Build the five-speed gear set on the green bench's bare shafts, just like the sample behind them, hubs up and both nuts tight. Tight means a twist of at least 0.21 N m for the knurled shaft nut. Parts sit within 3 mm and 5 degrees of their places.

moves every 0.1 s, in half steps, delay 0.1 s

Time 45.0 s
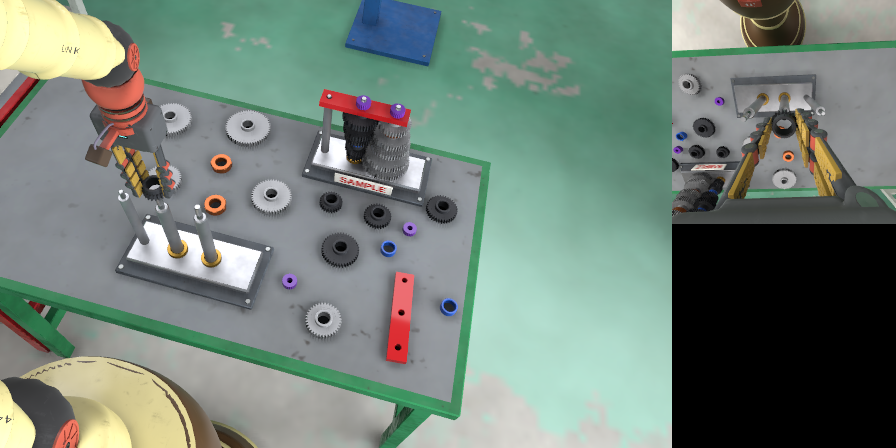C558 R429684383500600500403500526038e422548302

R501540497
R502554499
R501560497
R501560497498500501500
R501556497492500503500
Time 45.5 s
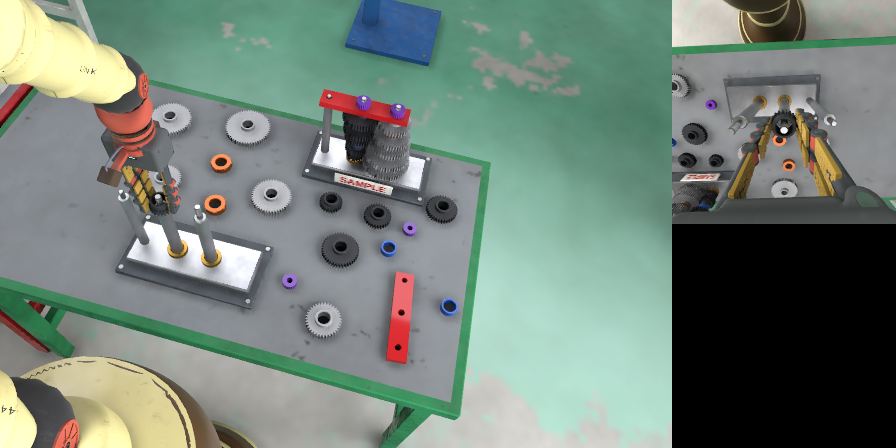C558 R429698383500600499403500526038e423552310

R502554499486500505500
R503552501480500506500
R503546501476500507500
R503542501473500506500
R502544499473500506500
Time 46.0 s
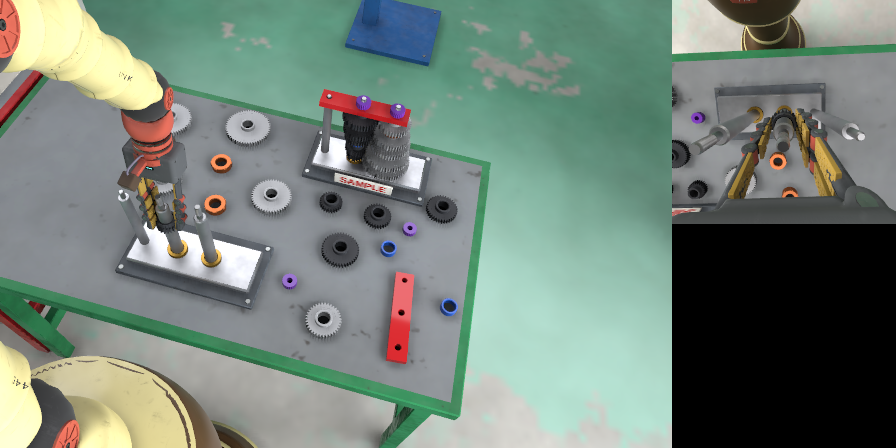C558 R429714384494597478403500526038e426565333

R502550499480500506500
R502556496488500503500
R502562496
R501562494503500501500
R501544494504500499500
